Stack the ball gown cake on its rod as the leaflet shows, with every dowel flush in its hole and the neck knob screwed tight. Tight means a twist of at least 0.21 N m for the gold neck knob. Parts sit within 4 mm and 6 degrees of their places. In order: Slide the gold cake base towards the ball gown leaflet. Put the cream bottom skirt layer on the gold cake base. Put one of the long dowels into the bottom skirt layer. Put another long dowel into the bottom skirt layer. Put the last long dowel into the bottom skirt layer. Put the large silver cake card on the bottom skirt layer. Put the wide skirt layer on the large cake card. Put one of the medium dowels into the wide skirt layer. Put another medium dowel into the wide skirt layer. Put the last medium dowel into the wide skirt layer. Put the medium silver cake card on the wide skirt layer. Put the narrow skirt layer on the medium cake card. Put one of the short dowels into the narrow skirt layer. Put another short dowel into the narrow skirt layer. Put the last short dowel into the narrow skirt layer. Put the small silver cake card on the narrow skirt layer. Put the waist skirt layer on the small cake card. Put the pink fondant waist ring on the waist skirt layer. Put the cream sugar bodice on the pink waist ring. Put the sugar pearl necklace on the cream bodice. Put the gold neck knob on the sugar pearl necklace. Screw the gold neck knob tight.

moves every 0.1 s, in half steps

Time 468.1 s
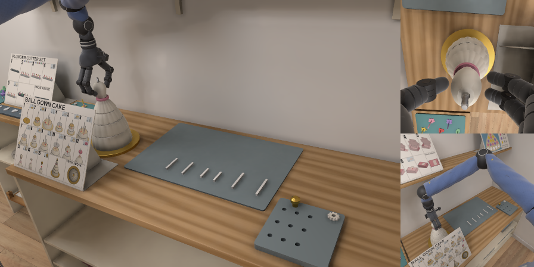C529 R386632599499600501447500415060t500458667i515541670m485541669e437503511

R497458500
R496448499e496470493
R496450499
R497462500
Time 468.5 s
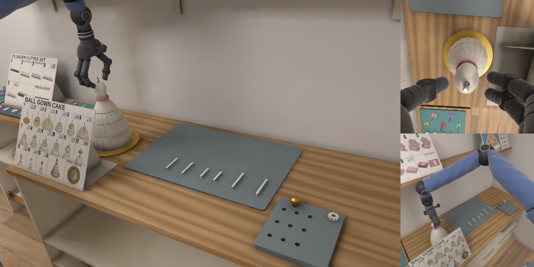C529 R386623599499600501447501415060t500458667i515541670m485541669e437496509

R497480500
hold
R497498500
hold
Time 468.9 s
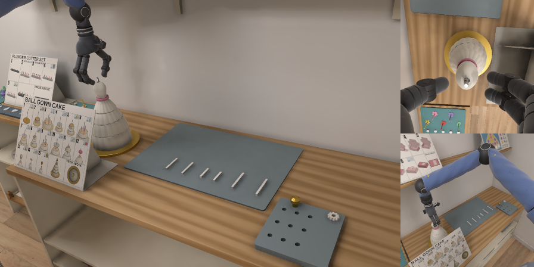C529 R386620599499600501447500415060t500458667i515541670m485541669e436495509

hold
hold
R497496497
hold
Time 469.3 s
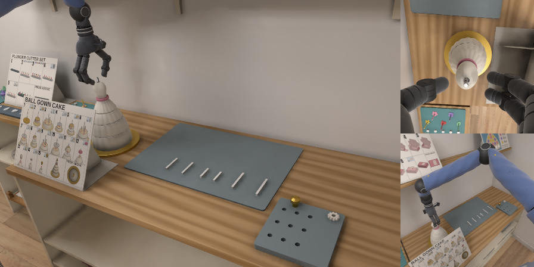C529 R386620599499600501447500415060t500458667i515541670m485541669e437495509

hold
hold
R522490482t500504495i500492491m500491491
R549482461t500510494i500498500m500498500
R573482443500506500500t500510498i500494499m500494499
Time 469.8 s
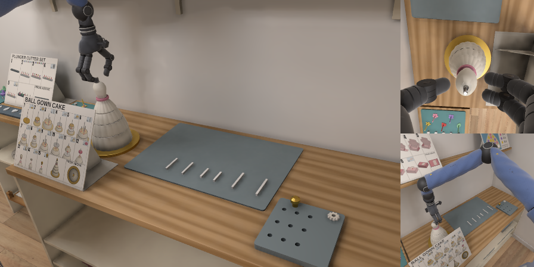C529 R392618595500600501447501415050t500463663i515536665m485535665e441494504

R584490435500512500500t500499499i500497495m500497495e556500432
R589500434499518501500t500496497i500498493m500498493e556502426
R586508433499520501500t500497495i500500495m500500495e555510427
R583512433499522499500t500501497i500498499m500498499e554516426
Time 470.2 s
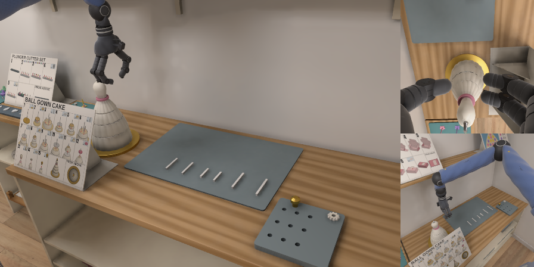C529 R411618581499600501437500422047t500464660i515534661m485533660e454494487

R583512433499522499500t500502499i500497499e551520426
R585516432499520499500t500503500e548520423
R587518432500520500500t500504499i500496498m500496498e544516422
R586520431500520500500t500512496i500490497m500490497
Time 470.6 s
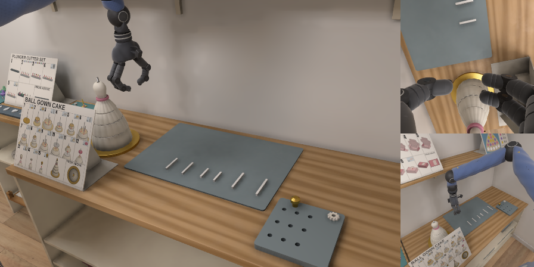C529 R428622568499600501427500432042t500467658i515531660m485531660e464497470

R585518432499520499500t500501500i500500501m500501500
R585522432499520499500
R583522433500520500500e531524426
R582524432500520500500m500502501e527522427
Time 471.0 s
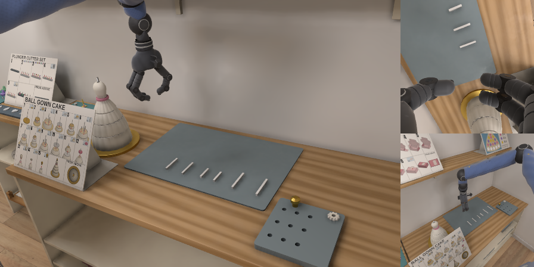C529 R447627554499600501417500444037t500470658i515529660m485529659e472502453

R582524432499518499500i500501500e524524430
R582524432499518499500e522528428
R583524433499518499500e520528431
R585526432499520499500e517526434
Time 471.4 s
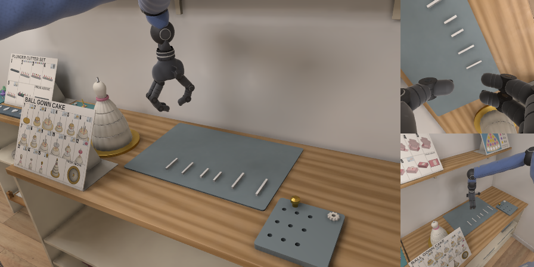C529 R468634537499600501410499457040t500468658i515530660m485531660e477506437

R585526432499520499500e514526437
R582524432499518499500e512528438
R583526431500518497500e509526441
R582526432501518499500e508530445
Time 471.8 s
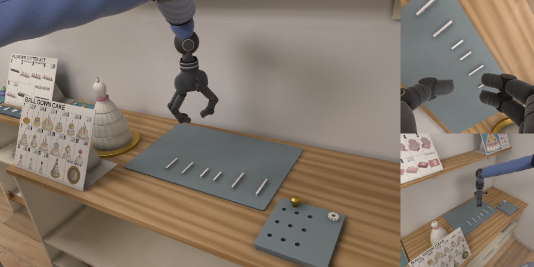C529 R487640523499600500404499470040t500468658i515530660m485531660e480511423

R583526433500520500500e509550441
R582526432499520499500
R582528432500518497500
R583526433500518497500
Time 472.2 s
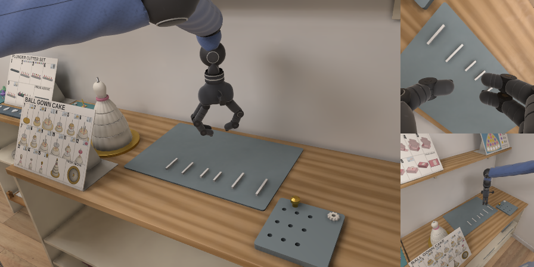C529 R505647509499600501401499484040t500468658i515530660m485531660e481519410

R582526432499520499500e500520472
R582526432499520499500e500518477
R582526435500518497500
R582528432500518497500e502542476
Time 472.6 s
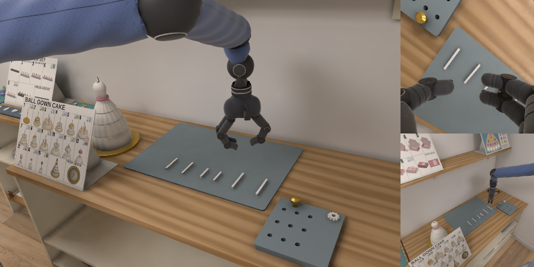C529 R524653494499600500400499499040t500468658i515530660m485531660e481523403

R582530432500520497500
R583530431501520499500
R583530433501520499500
R580530433499522499500
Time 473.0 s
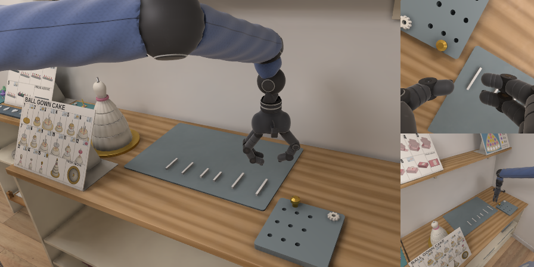C529 R543661479498600501401498514040t500468658i515530660m485531660e481531400

R580530436499522499500
R580532436500520497500e502526531
R580536433500522497500
R579534435500524497500
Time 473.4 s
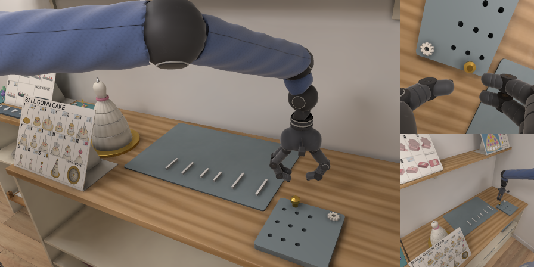C529 R559668467498600500404498527040t500468658i515530660m485531660e482536404

R576538435500522497500
R573544440499516496500
R566548444497510497500
R544544463
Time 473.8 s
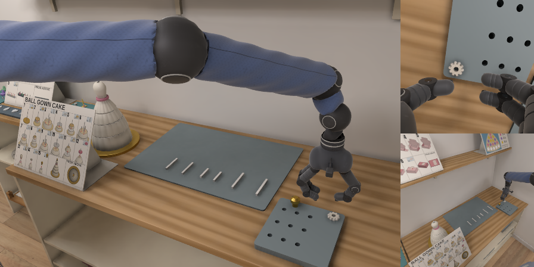C529 R578679452498600500409498542040t500468658i515530660m485531660e481547417

R523538481500500497500
R506522492
hold
hold
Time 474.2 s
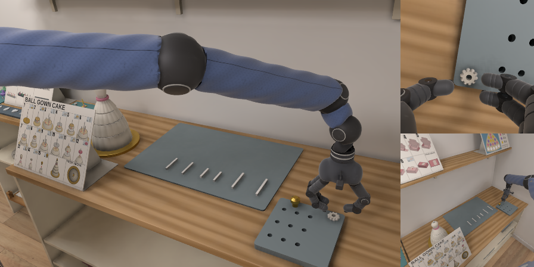C529 R582685450499600500409499542040t500468658i515530660m485531660e480555423

hold
R490516498
R487534498
R487536498
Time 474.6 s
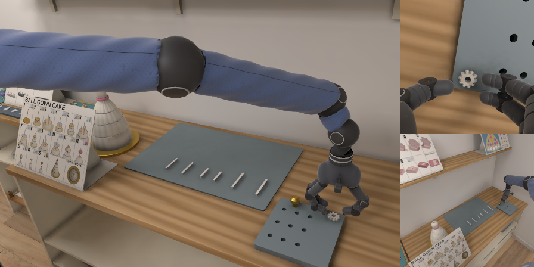C529 R581689450499600500409499542040t500468658i515530660m485531660e480557424

R490522498
R492508497
hold
R492494497
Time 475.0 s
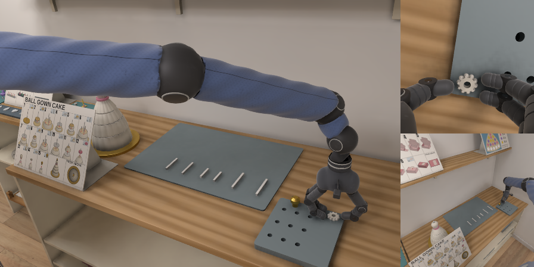C529 R581692450499600500409499541040t500468658i515530660m485531660e479560425

hold
Rt500504501i500496500m500496500
Rt500505501i500495500m500495500
Rt500505500i500495500m500495500
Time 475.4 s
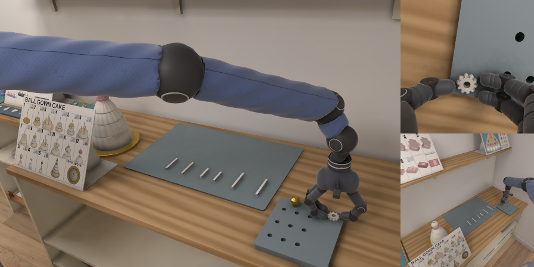C529 R581692450499600500409499541034t500472659i515527660m485528660e479560425

R492496497i500495500m500495500
Rt500502500i500495500m500495500
Rt500502500i500495500m500495500
Rt500503500i500495500m500495500
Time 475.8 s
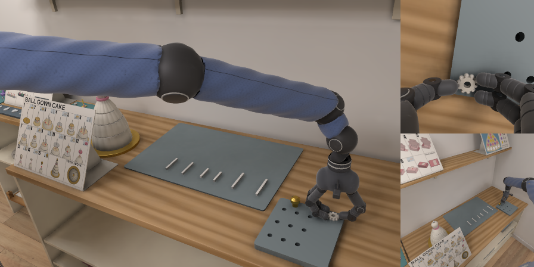C529 R581692450499600500409499541025t500474659i515522660m485522660e479560425

Rt500498500i500500499m500495500
Rm500495500
Rt500501499i500499499m500500499
Rt500504499i500497500m500500499
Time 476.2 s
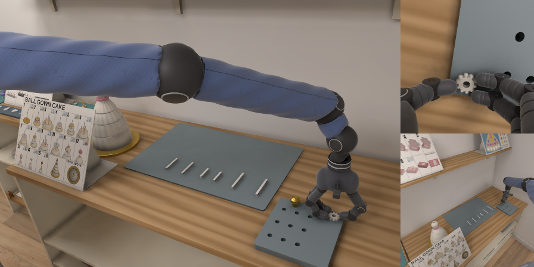C529 R581692450499600500409499541024t500473659i515522660m485517660e479560425

hold
hold
Rt500502499i500497499m500499499
Rm500498499
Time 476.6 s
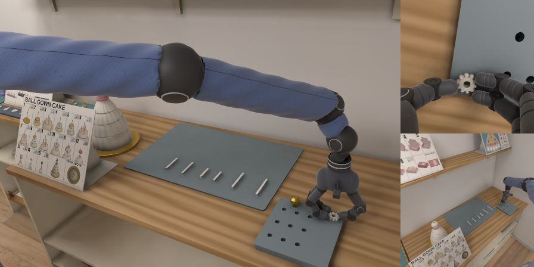C529 R581692450499600500409499541023t500475659i515521660m485518660e479560425

hold
hold
hold
Ri500496498
R493488496t500503499
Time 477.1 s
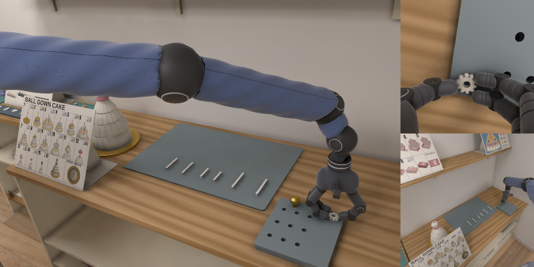C529 R581692450499600500409499541023t500475659i515521660m485518660e479560425

R493480496
R492468497
R490460498
R492456497
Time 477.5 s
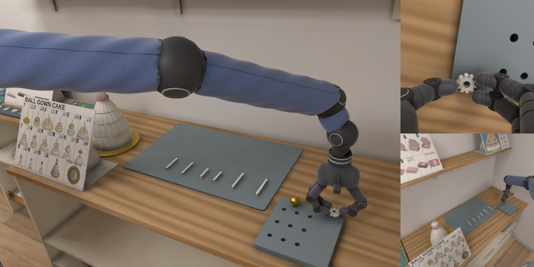C529 R581688450500600500409499541023t500475659i515521660m485518660e480555421

R493462496
R493476498
R493490498
hold
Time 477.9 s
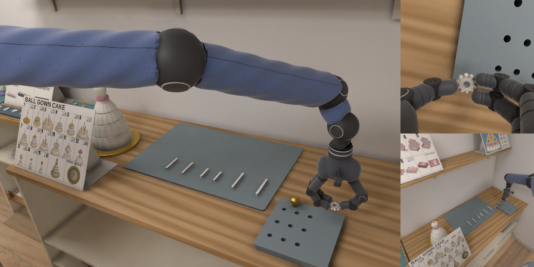C529 R581682450499600500409499542023t500475659i515521660m485518660e481552420

hold
R474470511e500482494
R454446525e505454465
R436434537500492500500e504448455
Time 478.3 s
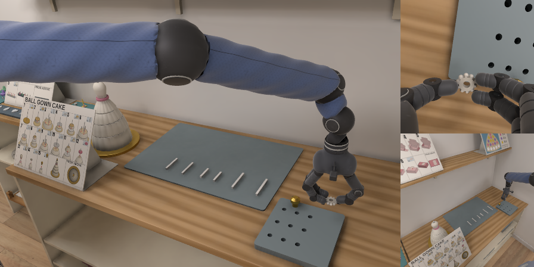C529 R577677453500600500409500541023t500475659i515521660m485518660e482545412

R423440550500482500500e502458462
R417444558500478500500e500462472
R416450562500478503500
R415454565500478503500
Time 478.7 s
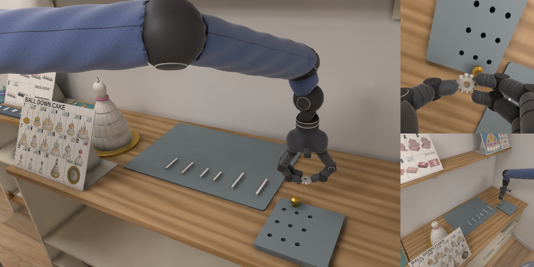C529 R562667463501600500404501530023t500475659i515521660m485518660e481534401

R414458564500478503500
R414456564500480503500
R411456561500480503500e500482506
R411456564500480503500e500478511
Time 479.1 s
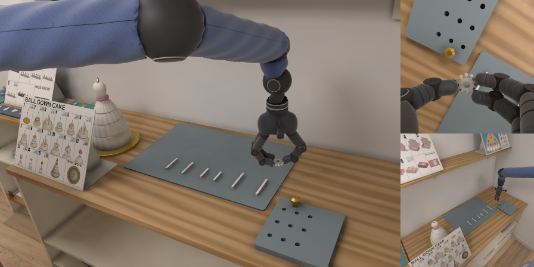C529 R542657478500600500401500512023t500475659i515521660m485518660e481529397

R414460564500482503500
R414460567500482503500
R413462565500482503500
R413462565499482501500m500499500
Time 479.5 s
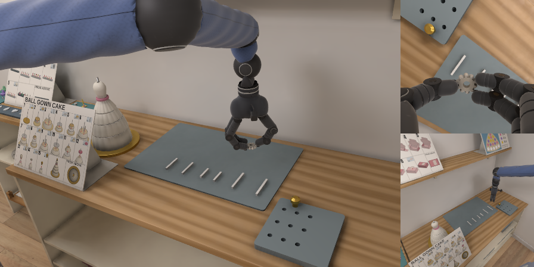C529 R527650490500600500400500500022t500475659i515521660m485518660e481526399

R413462565500482500500e502480537
R411464566501482501500
R411466564500482503500
R413466565500482503500
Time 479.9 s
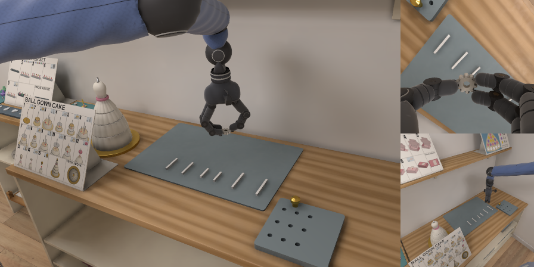C529 R506642506500600500401500485022t500475659i515521660m485518660e481522406

R413464565500482503500e501484550
R413466565500482500500e499480557
R413466565500482500500e498480558
R410466565500482503500e496482559
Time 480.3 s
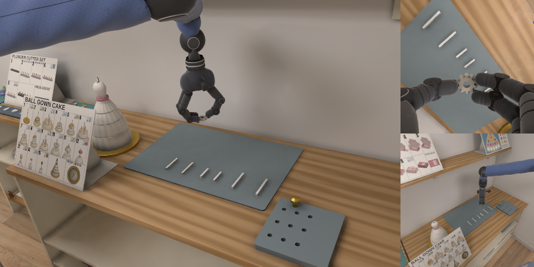C529 R488636520501600500404501472022t500475659i515521660m485518660e481517417

R410464565500482503500e495482561
R413466565500482500500e493484565
R414466564500482500500e489478572
R411468564499482501500e482456579
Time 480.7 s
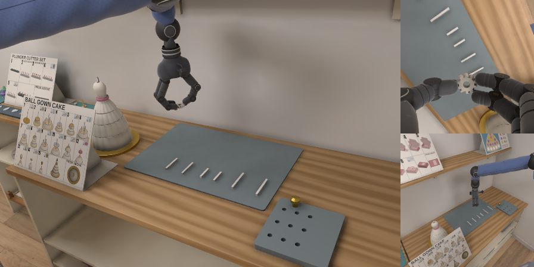C529 R469629534500600500409500459022t500475659i515521660m485518660e479512432

R413466565501482501500e479454576
R413464565501482501500e479468573
R413466562500482500500e479480573
R413468562500482500500e475482577
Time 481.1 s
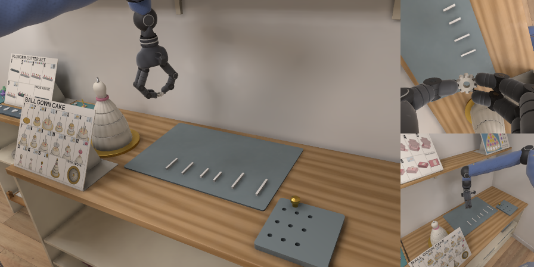C529 R451622549500600500415500447022t500475659i515521660m485518660e474503448

R413466565501482501500e472482577
R411466566501482501500e470484576
R411468564500482500500e468482576
R411470564500482500500e461478580
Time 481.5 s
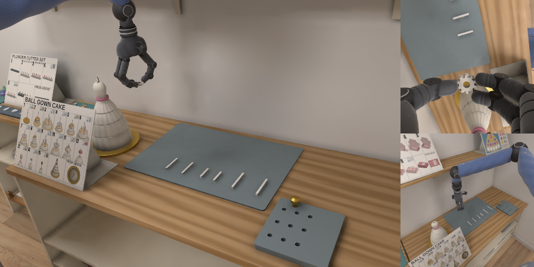C529 R433616563500600500423500436022t500475659i515521660m485518660e467498465

R411470566501480501500e448456581
R411474566501480501500e444454580
R410478565500480500500
R410482565500480500500
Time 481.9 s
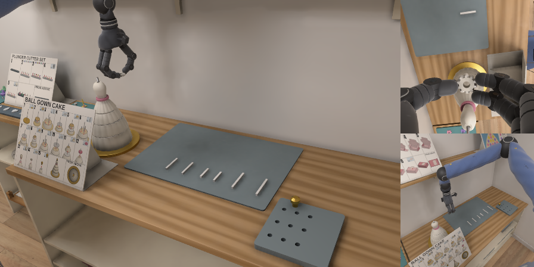C529 R414611577500600500433500426022t500475659i515521660m485518660e455489483

R411488566501478501500
R410496568501480501500e444498577
R410502568500484500500
R413510562501490499500
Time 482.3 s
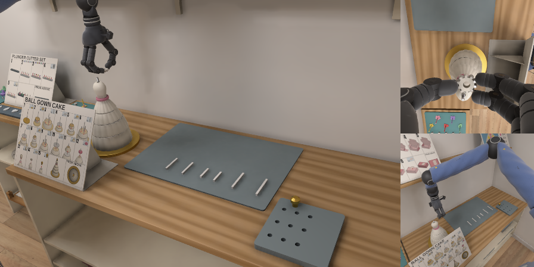C529 R395610592500600499445499417022t500475659i515521660m485518660e441488500

R421516557
R440518541
R461512526
R481506510501500501500
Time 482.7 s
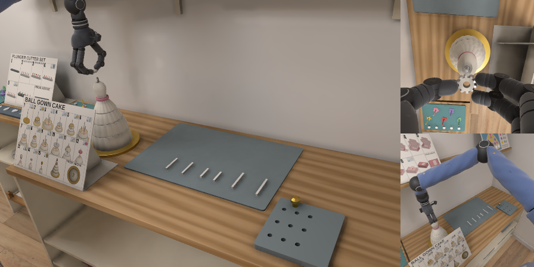C529 R382614601500600500446500416022t500475659i515521660m485518660e432492511

R493500501
hold
hold
hold
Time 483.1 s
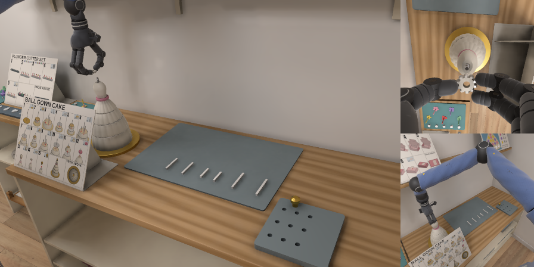C529 R382614602499600500446500416022t500475659i515521660m485518660e432492512

hold
hold
R499498501
hold
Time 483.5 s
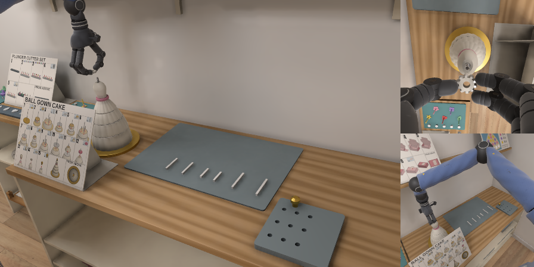C529 R382614602499600500446500416022t500475659i515521660m485518660e432492512

hold
hold
R506502492
R513508485
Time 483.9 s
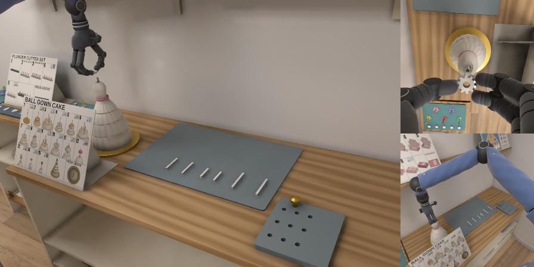C529 R383615601499600500446500416022t500475659i515521660m485518660e433492511

R516512485
R510514490
R503512494e501506501
R497508497
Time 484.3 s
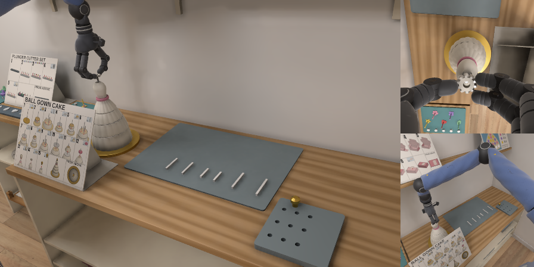C529 R386618599499600500446500416022t500475659i515521660m485518660e435494510

R496504499
R496506499
R497506500
R499506499
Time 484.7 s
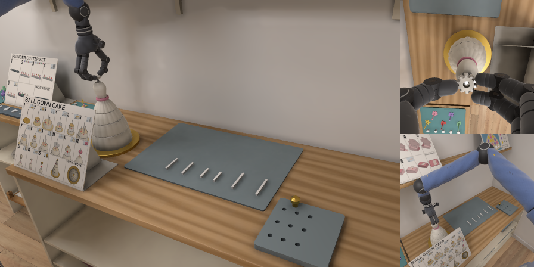C529 R385620599499600500446500416022t500475659i515521660m485518660e435495510

hold
R496500499
hold
hold
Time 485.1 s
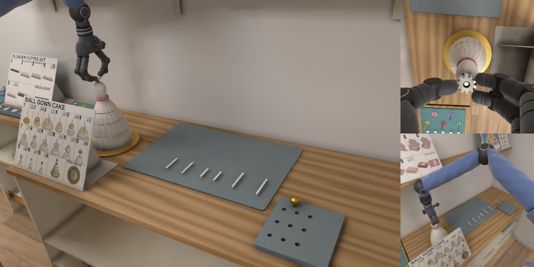C529 R386620599499600500446500416022t500475659i515521660m485518660e435495510

R497504500
R497512500
R497516500
R497512500
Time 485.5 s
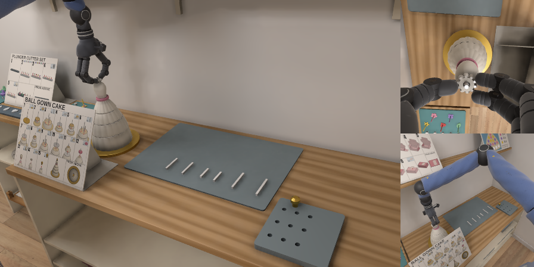C529 R386623599499600500446500416022t500475659i515521660m485518660e435497511

R496506499
hold
hold
hold
Rt500502499i500498499
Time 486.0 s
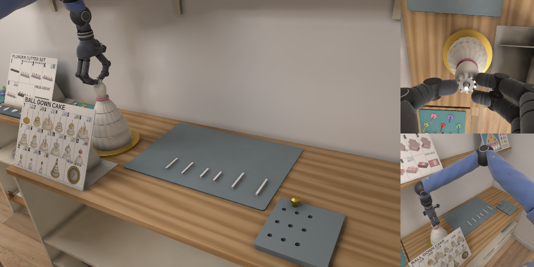C529 R386624599499600500446500416022t500475659i515521660m485518660e436497511

Rt500500499i500499500m500501500
Rt500498500i500502500m500502500
Rt500497500i500503500m500503500
Rt500496500i500505500m500504500
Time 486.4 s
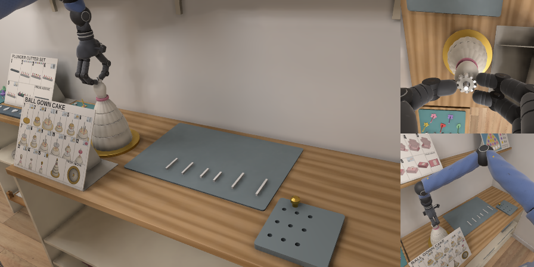C529 R385624599499600500446500416027t500472659i515523660m485520660e435497511

Rt500493500i500508500m500511500
Rt500493500i500509500m500512500
Rt500496500
hold
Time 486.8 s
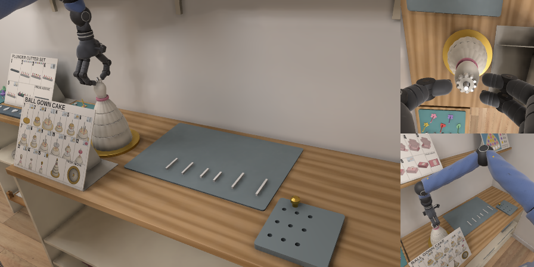C529 R385624599499600500446500416044t500466658i515532660m485532660e436497511

hold
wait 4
R497488500
R497474500
R496460499
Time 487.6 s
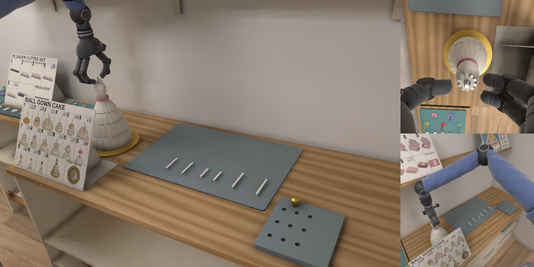C529 R386623600499600500446500416044t500466658i515533660m485532660e436496510

R497456497
R497464497
R497480500
hold
